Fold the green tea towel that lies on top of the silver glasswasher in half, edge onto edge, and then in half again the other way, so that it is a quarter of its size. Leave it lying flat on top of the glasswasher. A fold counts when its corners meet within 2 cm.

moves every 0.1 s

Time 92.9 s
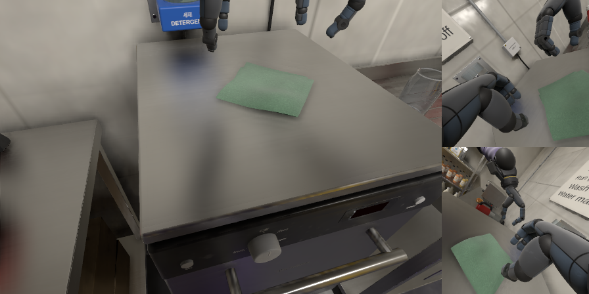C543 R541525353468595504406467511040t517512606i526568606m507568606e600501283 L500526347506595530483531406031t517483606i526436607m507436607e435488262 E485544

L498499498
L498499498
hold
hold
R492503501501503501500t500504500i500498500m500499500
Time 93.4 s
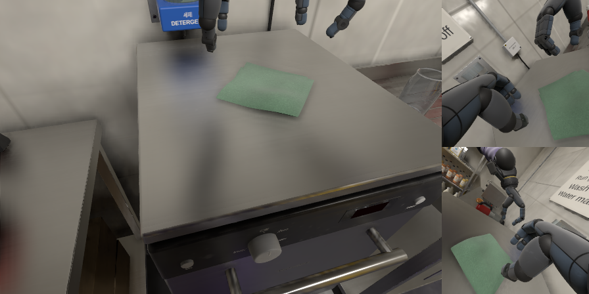C543 R541525353468595504406467511040t517512606i526568606m507568606e600501283 L500526347506595530483531406031t517483606i526436607m507436607e435488261 E485544

R483507505501505502500t501514498i500491498m500495499
R476511507501506504500t500505500i500496500m500498500
R472513510501507505500t501517497i500488497m500493499
R469517511501509505500t500496501i500501501m500501501
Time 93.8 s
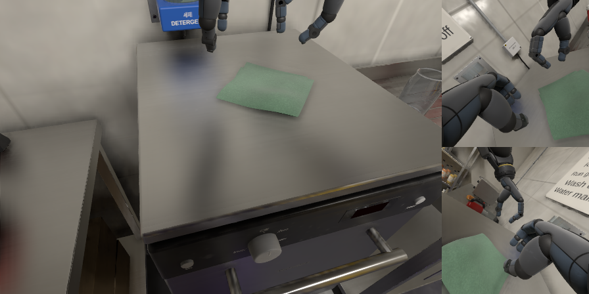C543 R530531358462592509410461520021t517524605i526561606m507561606e592506284 L500526347506595530483531406031t517483606i526436607m507436607e435488261 E485544

R468519511502510505500
R473522509502511506500
R479523507502510506500
R486522503502508505500e488511495
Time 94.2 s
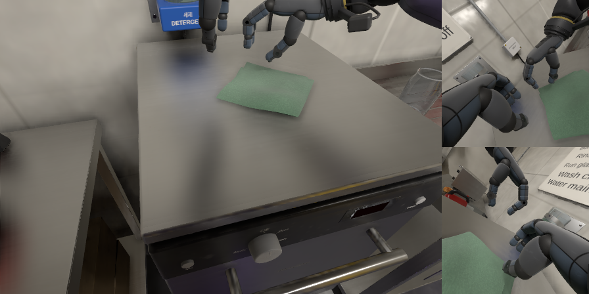C543 R519541362456588517418453532031t517517606i526564607m507564607e585512282 L500526347506595530483531406031t517483606i526436607m507436607e435488261 E485544

R492518501502507504500
R497514500501505502500
R499509498501503501500
R504503496501502501500
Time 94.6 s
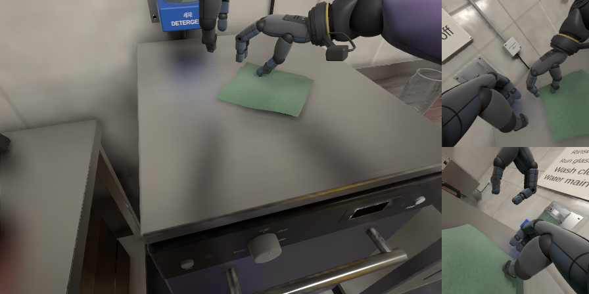C543 R518547363455587521421450536031t517517606i526564607m507564607e584515280 L500526347506595530483531406031t517483606i526436607m507436607e435488262 E485544

R510501493
R517501490
R524500487t499496500
R530500485t499495500
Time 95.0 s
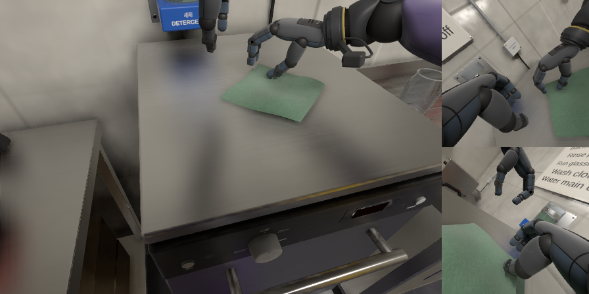C543 R525547360455586522422450537029t517520605i526564607m507564607e591517276 L500526347506595530483531406031t517483606i526436607m507436607e435488261 E485544

R534500484t499494500
R535500483t499494500
R535500483t499493500
R535500483
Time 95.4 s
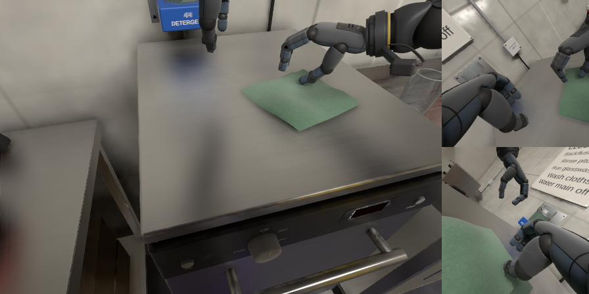C543 R539547354455586522422450537030t517518605i526564607m507564607e602518269 L500526347506595530483531406031t517483606i526436607m507436607e435488262 E485544

R535500483
R535500483t500494501
R535501483t500494501e523495485
R535501483t500494501
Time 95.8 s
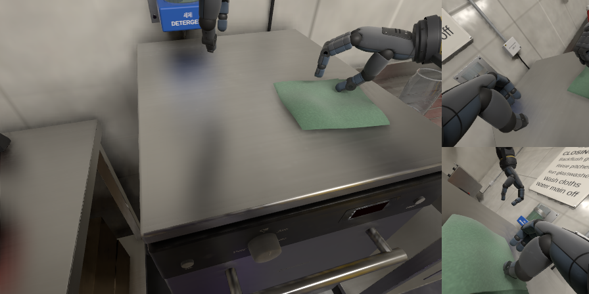C543 R554547348455586522422450537031t516518605i526564607m507564607e613517262 L500526347506595530483531406031t517483606i526436607m507436607e435488262 E485544

R535501483t500493501
R534501482
R534501482
R530501484
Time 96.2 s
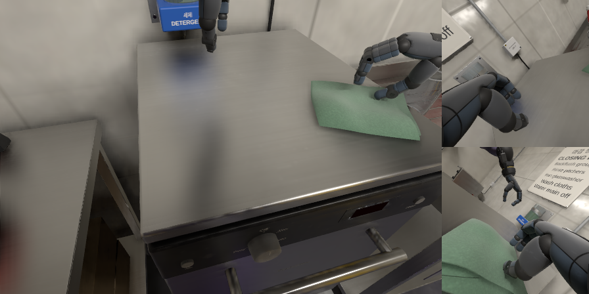C543 R569547341455586522422450537031t517518605i526564607m507564607e622515254 L500526348506595530483531406031t517483606i526436607m507436607e435488262 E485544

R525501487t500492501
R519501490
R513500492t500492501
R507497494
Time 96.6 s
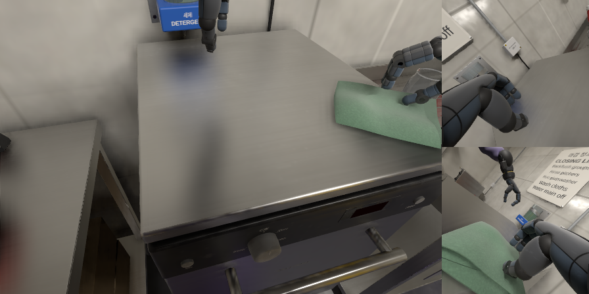C543 R577546337455586522422450537032t517516606i526564607m507564607e626513250 L500526348506595530483531406031t517483606i526436607m507436607e435488262 E485544

R503492496500500501500t500492501
R504485497501500502500
R509479498
R517477498502499503500t500504500e508489500
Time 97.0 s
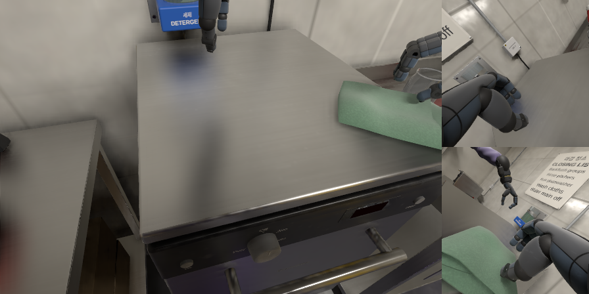C543 R580541337453585522423448537039t517510607i526564607m507564607e627511249 L500526347506595530483531406031t517483606i526436607m507436607e435488262 E485544

R524480497502499504500t500506499
R525488497502500505500t500506499
R521496497502500505500t500504499
R511499497
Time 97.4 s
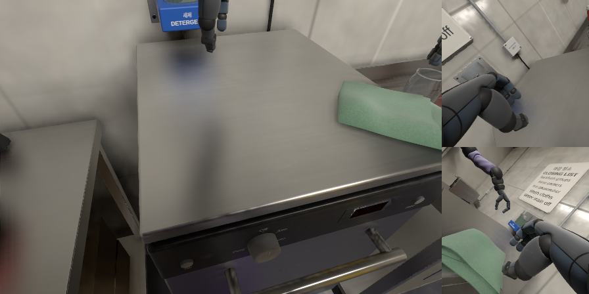C543 R590536337447581525426442535033t517516606i526564607m507564607e629510248 L500526348506595530483531406031t517483606i526436607m507436607e435488262 E485544

hold
R499499498
hold
R499499498501500501500t500496500i500504500m500504500
R500502496503500505500
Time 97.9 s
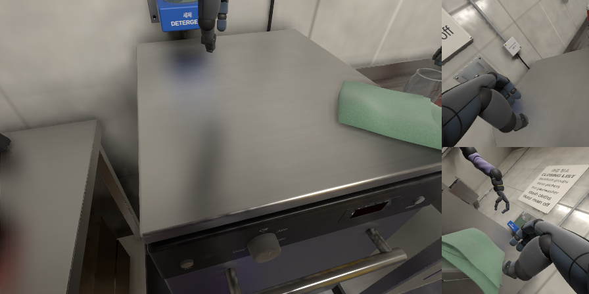C543 R591537336446580525427441534033t517516605i526565607m507565607e629510248 L500526348506595530483531406031t517483606i526436607m507436607e435488262 E485544

R501507493505500510500
R502511493506500512500
R503514495506500512500
R503514497505500511500
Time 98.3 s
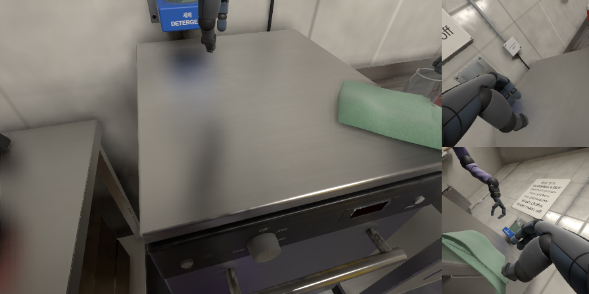C543 R592541335434568531438427529040t517513605i526568607m507568607e624517247 L500526348506595530483531406031t517483606i526436607m507436607e435488262 E485544

R502513497504500509500
R500511498
R498510499
R497508499500500500500
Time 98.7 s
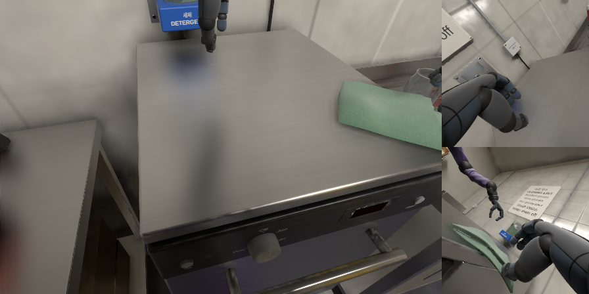C543 R592547335429561533444421526040t517513605i526568607m507568607e619521249 L500526347506595530483531406031t517483606i526436607m507436607e435488262 E485544

R496507500
R495505501
R493503502
R491502503
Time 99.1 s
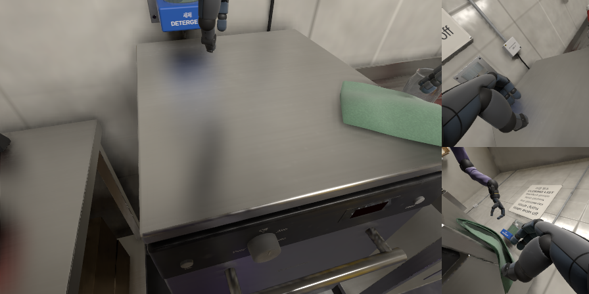C543 R590550336428561533444421526040t517513605i526568607m507568607e617521251 L500526348506595530483531406031t517483606i526436607m507436607e435488262 E485544

R490500505
R490498505
R490497504
R491496504
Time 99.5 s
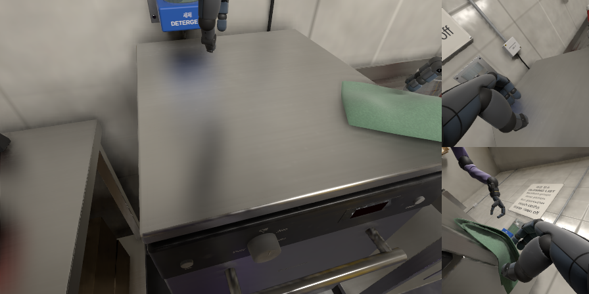C543 R586550339429562533444421526040t517512605i526568607m507568607e614522254 L500526347506595530483531406031t517483606i526436607m507436607e435488262 E485544

R493496503
R495497500
hold
R499498498
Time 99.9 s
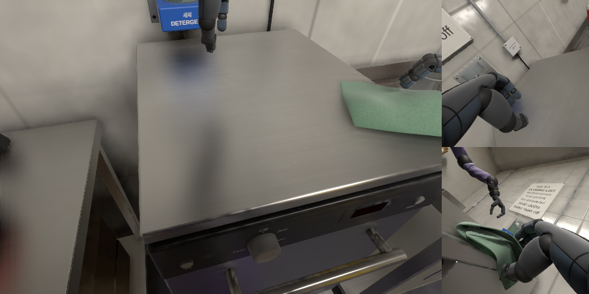C543 R585550339429562533444421526040t517512605i526568607m507568607e614522254 L500526347506595530483531406031t517483606i526436607m507436607e435488262 E485544

hold
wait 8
R500495498
R501491497
R501489496t500501501
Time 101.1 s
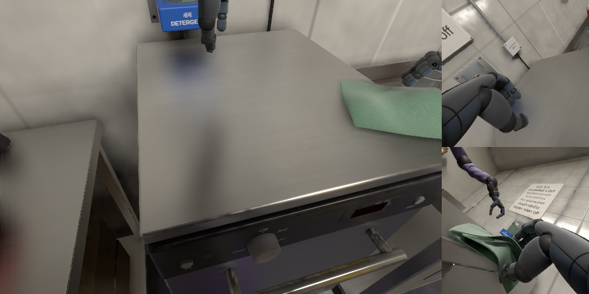C543 R585548339429562533444421526040t517512605i526568607m507568607e615522253 L500526347506595530483531406031t517483606i526436607m507436607e435488262 E485544

R501488497e507496497
R499489499t500501500
R497490500 L499498499
R493493502
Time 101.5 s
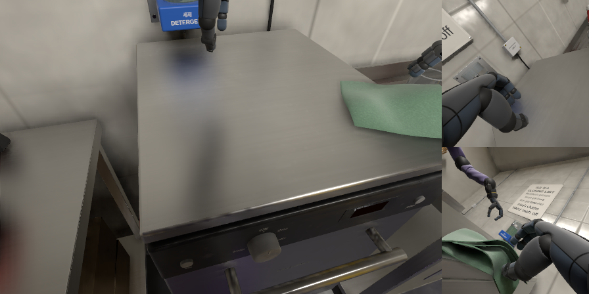C543 R585544339429562533444421526040t517513606i526568607m507568607e617521252 L500526348506595530483531406031t517483606i526436607m507436607e435488262 E485544

R492495503
hold
hold
R499498498
Rt500499500
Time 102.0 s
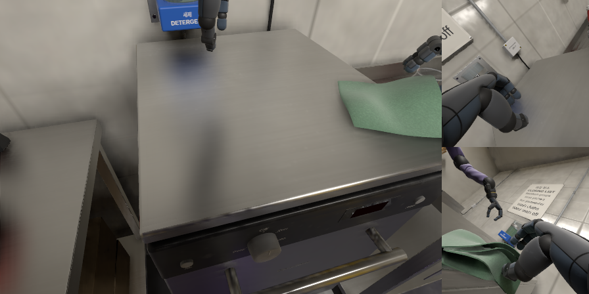C543 R583543340429562533444421526040t516512606i526568607m507568607e617521253 L500526348506595530483531406031t517483606i526436607m507436607e435488262 E485544

hold
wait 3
R501496497501500503500
R503493496503500505500
R504492495503500506500t500501500
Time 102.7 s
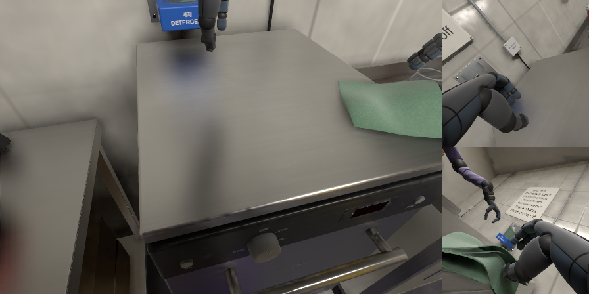C543 R585541340425556535449417524041t516512606i526568607m507568607e616522252 L500526348506595530483531406031t517483606i526436607m507436607e435488262 E485544

R505493495503500506500
R505494495503500506500
R505495495502500504500
R502497496501500502500
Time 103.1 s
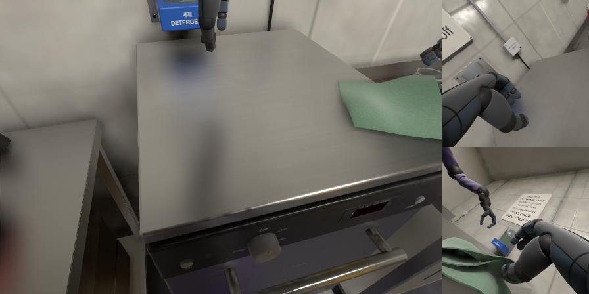C543 R587540338422550537454414521040t517512606i526568607m507568607e615522252 L500526348506595530483531406031t517483606i526436607m507436607e435488262 E485544

hold
hold
hold
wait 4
R497499500
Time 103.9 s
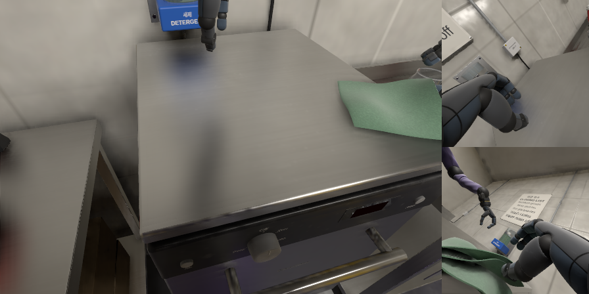C543 R587540338422550537455413521040t517512606i526568607m507568607e615522252 L500526348506595530483531406031t517483606i526436607m507436607e435488262 E485544

R494500502
R492501503
R493500502
R496498501
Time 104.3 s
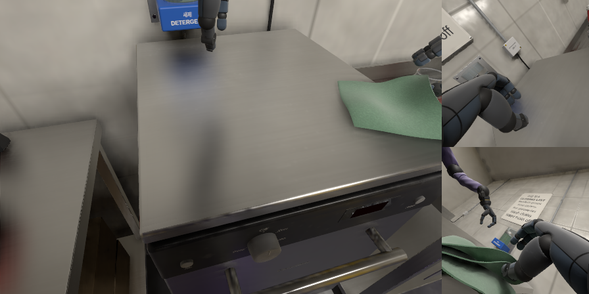C543 R584541340422550537455413521040t517512606i526568607m507568607e614523254 L500526348506595530483531406031t517483606i526436607m507436607e435488262 E485544

R498498499
hold
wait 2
R499499498t500505500i500495500m500495500
R499501498
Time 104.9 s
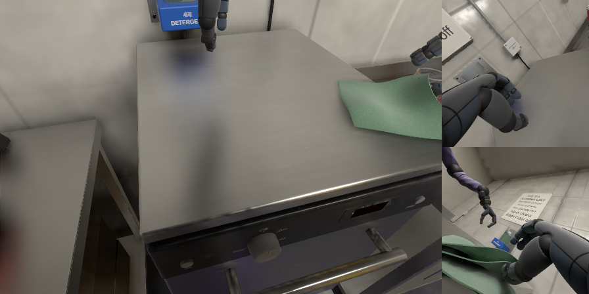C543 R584541340422550537455413521039t517513606i526567607m507567607e613523254 L500526348506595530483531406031t517483606i526436607m507436607e435488262 E485544

R500502498t500505500i500495500m500495500
R500502498t500504500i500495500m500495500
R500501498t500504500i500495500m500495500
R499501498t500504500i500495500m500495500
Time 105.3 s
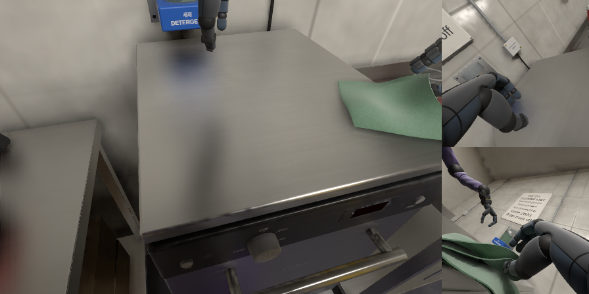C543 R584542340422550537455413521027t517518606i526560607m507560607e613523254 L500526348506595530483531406031t517483606i526436607m507436607e435488262 E485544

R499501499t500504500i500495500m500495500
R499502499t500505500i500495500m500495500
R500501498t500505500i500495500m500495500
R500501497t500505500i500495500m500495500
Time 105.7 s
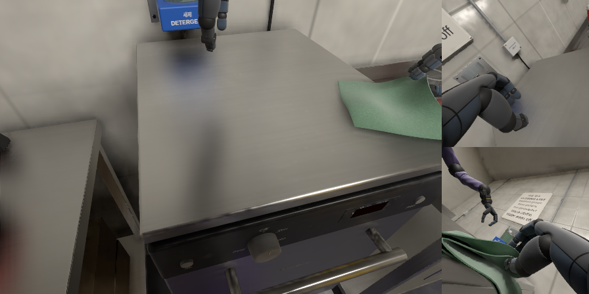C543 R585544340422550537455413521016t517523606i526555607m507555607e612523255 L500526348506595530483531406031t517483606i526436607m507436607e435488262 E485544

R501501497t500505500i500495500m500495500
R501501498t500505500i500495500m500495500
R500501498t500505500i500495500m500495500
R500501498t500505500i500494500m500494500
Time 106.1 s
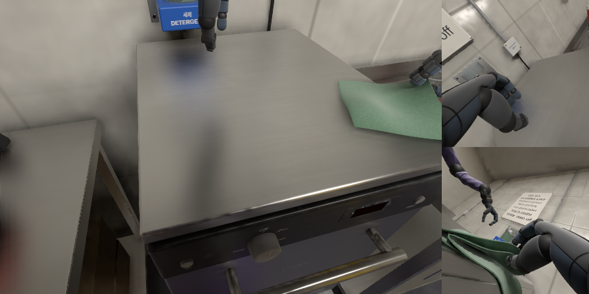C543 R585545340422550537455413521005t517528606i526549607m507549607e612523255 L500526348506595530483531406031t517483606i526436607m507436607e435488262 E485544

R500500497t500506500i500494500m500494500
Rt500507500i500494500m500494500
Rt500504499i500495499m500495499
Rt501518494i500488494m500492496
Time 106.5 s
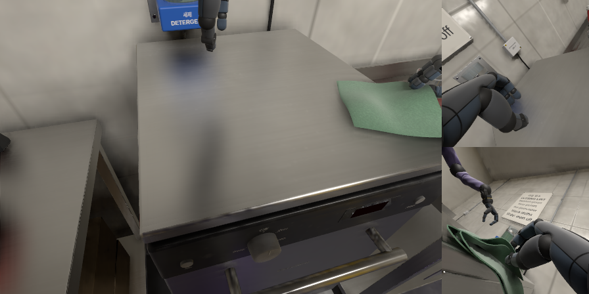C543 R585545340422550537455413521001t517529607i526546608m507546608e612523255 L500526348506595530483531406031t517483606i526436607m507436607e435488262 E485544

Rt503531486i500480488m500487493
Rt504540479i500475483m500484491
Rt504539479i500475483
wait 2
R500493497
R500487495
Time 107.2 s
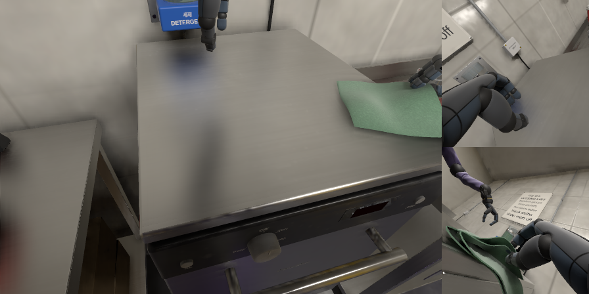C543 R586545339422550537455413521000t517530607i526545608m507545608e612523255 L500526348506595530483531406031t517483606i526436607m507436607e435488262 E485544

R501484494
R502483493
R504484493e509496493
R504487493e509495494
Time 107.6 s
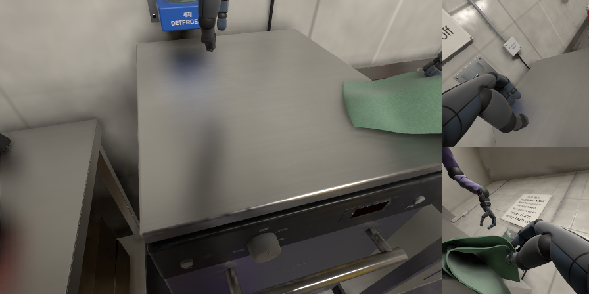C543 R587538337422550537454414521000t517530607i526545608m507545608e616522250 L500526348506595530483531406031t517483606i526436607m507436607e435488262 E485544

R502492495
hold
hold
hold
hold
